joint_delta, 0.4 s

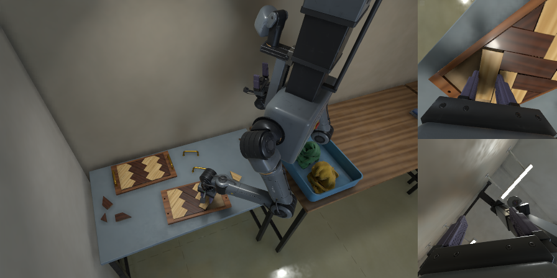R joints -35 7 0 138 -2 66 -1, 267 -229 557, 17 13 98, -8 99 -12, 94. L joints -35 -5 7 122 -6 -86 -86, 225 267 36, 0 0 -100, 99 13 0, 38. Torso joints 512. Camera -140 854 1305, 36 -56 -75, -82 -57 4

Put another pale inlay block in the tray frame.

L506495509497497498493495
